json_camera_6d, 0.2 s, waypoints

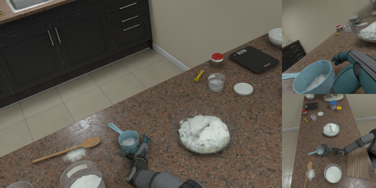R -33 204 1171, -53 -12 84, 77 -47 42, 81, tips 13 -18 100, 18 97 100, 3 98 101. Camera 1834, -12 -76 -63
{"arm": {"position": [-0.033, 0.204, 1.171], "rotation": [-0.347, -0.873, -0.343, 0.775, -0.473, 0.420], "gripper": 0.081, "thumb": [0.013, -0.018, 0.100], "index": [0.018, 0.097, 0.100], "middle": [0.003, 0.098, 0.101]}}

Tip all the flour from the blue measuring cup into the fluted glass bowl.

{"arm": {"position": [-0.045, 0.202, 1.189], "rotation": [-0.346, -0.872, -0.345, 0.774, -0.473, 0.421], "gripper": 0.081, "thumb": [0.013, -0.022, 0.097], "index": [0.018, 0.096, 0.101], "middle": [0.003, 0.095, 0.102]}}
